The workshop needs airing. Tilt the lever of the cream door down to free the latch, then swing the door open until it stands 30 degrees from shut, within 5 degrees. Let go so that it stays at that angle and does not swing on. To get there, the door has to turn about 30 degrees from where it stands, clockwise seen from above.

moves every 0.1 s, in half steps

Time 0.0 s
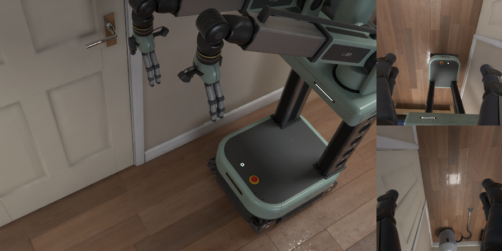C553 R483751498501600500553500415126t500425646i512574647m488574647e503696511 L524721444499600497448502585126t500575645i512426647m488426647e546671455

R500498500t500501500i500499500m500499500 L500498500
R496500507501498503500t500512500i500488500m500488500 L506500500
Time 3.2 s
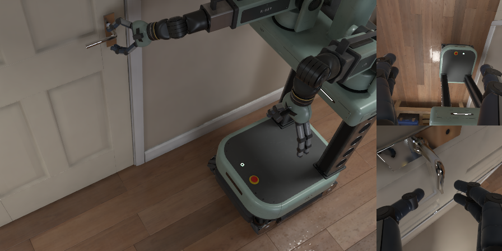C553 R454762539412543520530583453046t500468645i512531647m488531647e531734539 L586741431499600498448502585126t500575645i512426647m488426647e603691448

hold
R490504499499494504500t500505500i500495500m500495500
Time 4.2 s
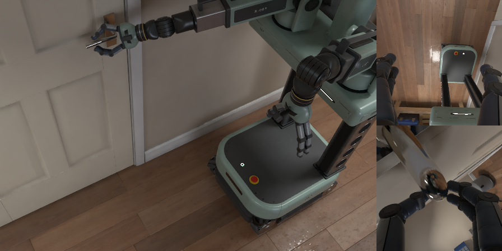C553 R440767538405530494529584454021t500481645i512518647m488518647e522744550 L586741431499600498448502585126t500575645i512426647m488426647e603691448

R496500501t500505500i500495500m500495500
Rt500505500i500495500m500495500
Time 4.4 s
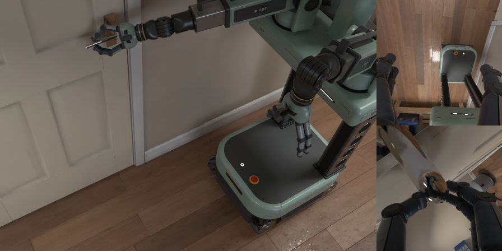C553 R440767538405530493529584454016t500483645i512516647m488516647e522744550 L586741431499600498448502585126t500575645i512426647m488426647e603691448

Rt500505500i500495500m500495500
Rt500499500i500495500m500495500
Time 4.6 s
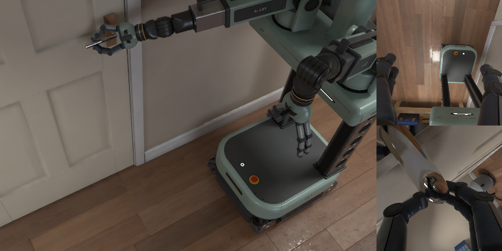C553 R440767538405530493529584454011t500485646i512513647m488513647e521744550 L586741431499600498448502585126t500575645i512426647m488426647e603691448

Ri500495500m500495500
Ri500495500m500500499
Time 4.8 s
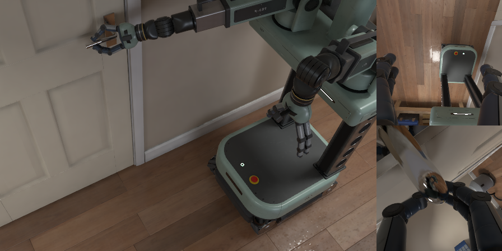C553 R440767538405530493529584454011t500483646i512510647m488512647e521744550 L586741431499600498448502585126t500575645i512426647m488426647e603691448

Ri500495500
Rt500501500i500497500m500499500
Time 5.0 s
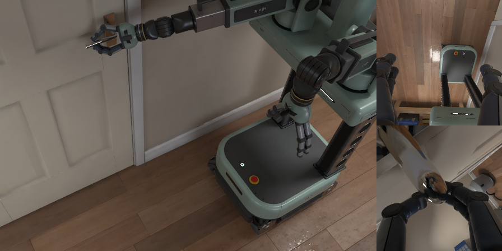C553 R440767538405530493529584454010t500483646i512507647m488513646e521744550 L586741431499600498448502585126t500575645i512426647m488426647e603691448

Rt500510496i500494497m500491497
R499502502504500495500t500516494i500491495m500487496
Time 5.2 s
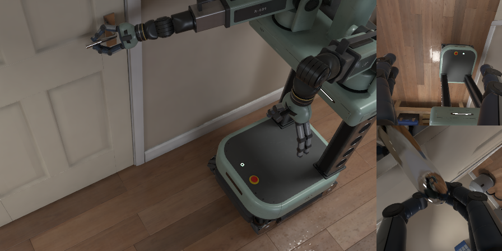C553 R440767538405530493529584454007t500485645i512506646m488511646e521744550 L586741431499600498448502585126t500575645i512426647m488426647e603691448

R499506502508500488500t500518492i500489494m500485494
R501514503514500477500t500520491i500489494m500483493
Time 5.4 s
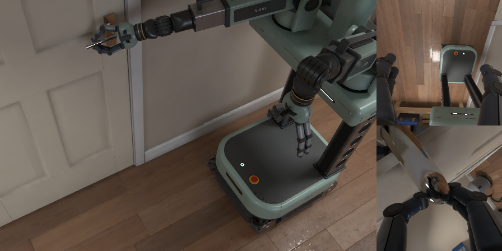C553 R440767538406534494533584456005t500486645i512504645m488511646e521743550 L586741431499600498448502585126t500575645i512426647m488426647e603691448

R501520503518500470500t500522488i500487493m500480491
R503524503520500464500t500524487i500487493m500479490
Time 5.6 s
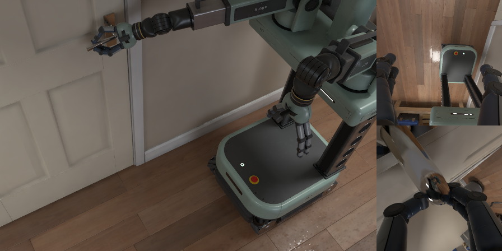C553 R440770538410543497541582461004t500486645i512503644m488511646e519741549 L586741431499600498448502585126t500575645i512426647m488426647e603691448

R505524504522500465500t500526485i500485492m500476488
R507524504523500463500t500529483i500484491m500474486
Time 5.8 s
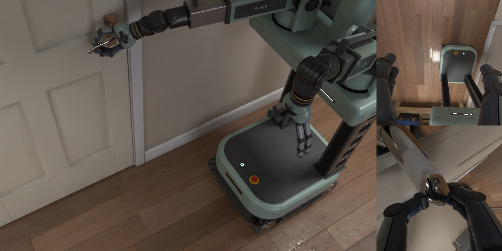C553 R440772538415553500550580466003t500486645i512502644m488511646e516738548 L586741431499600498448502585126t500575645i512426647m488426647e603691448

R507522504523500463500t500530481m500473485
R511522506521500463500
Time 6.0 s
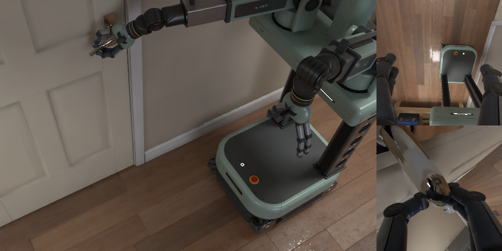C553 R441775539422562503559576472002t500487644i512501644m488511646e513735546 L585741431499600498448502585126t500575645i512426647m488426647e603691448

R511522506520502464500
R511518506518502470500
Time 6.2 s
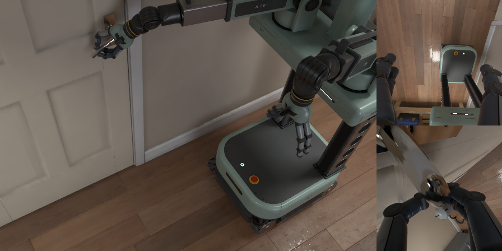C553 R442777540429570507567570476002t500487644i512501644m488511646e510733545 L585741431499600498448502585126t500575645i512426647m488426647e603691448

R510512503514502477500
R510506495509502486500
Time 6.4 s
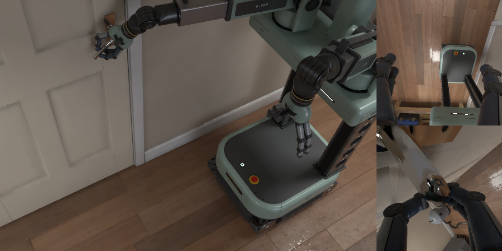C553 R443778540434574510571567479002t500487644i512501644m488511646e507732543 L585741431499600498448502585126t500575645i512426647m488426647e603691448

R514502483504504495500
R521500463502508501500i500487493m500472485
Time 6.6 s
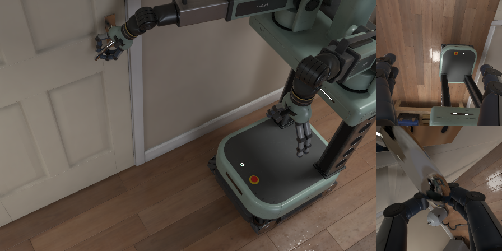C553 R444778538435575511572566479002t500487644i512501644m488511646e507731541 L585741431499600497448502585126t500575645i512426647m488426647e603691448

R529496444499512502500
R531490424494514511500
